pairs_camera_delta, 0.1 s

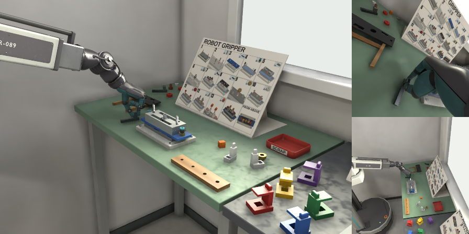R -152 -15 1348, -1 93 37, 94 -12 31, 0, tips 15 38 122, 16 62 122, 7 33 76, -8 28 68, -16 31 59. Base. Camera 529, 0 -93 -38

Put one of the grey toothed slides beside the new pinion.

position x=+1 y=-14 z=-5 rotation rx=+0.0 ry=+0.1 rz=-0.3 thumb thumb_x=+1 thumb_y=+13 thumb_z=-5 index index_x=+1 index_y=-10 index_z=-2 middle middle_x=+0 middle_y=-1 middle_z=-3 ring ring_x=+0 ring_y=+0 ring_z=-3 little little_x=+0 little_y=+0 little_z=-1 | base forward=+0 left=+0 turn_left=+0.0
